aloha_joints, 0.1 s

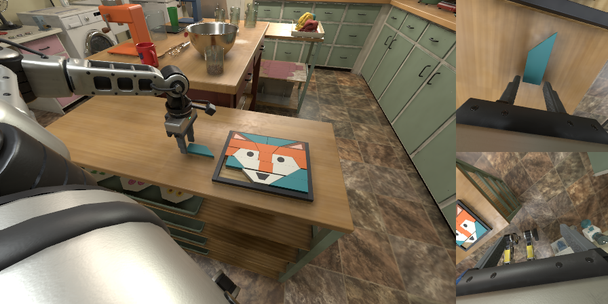R joints 109 40 -79 79 -79 115 -137, 479 -236 314, 0 0 -100, 0 -100 0, 110. L joints 102 86 -117 110 -95 76 -41, 352 421 32, 0 0 -100, -91 -42 0, 47. Torso joints 321. Base. Head 39 46. Camera 103 51 436, 54 44 -72, 63 -78 0
[1.775, 1.497, -2.038, 1.919, -1.649, 1.321, -0.713, 0.43, 1.904, 0.699, -1.383, 1.381, -1.378, 2.009, -2.392, 1.00, 0.321, 0.000, 0.000, 0.000, 0.679, 0.801]

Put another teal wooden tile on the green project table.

[1.810, 1.494, -1.985, 1.963, -1.619, 1.405, -0.672, 0.43, 1.904, 0.699, -1.383, 1.380, -1.378, 2.009, -2.393, 1.00, 0.321, 0.000, 0.000, 0.000, 0.676, 0.800]
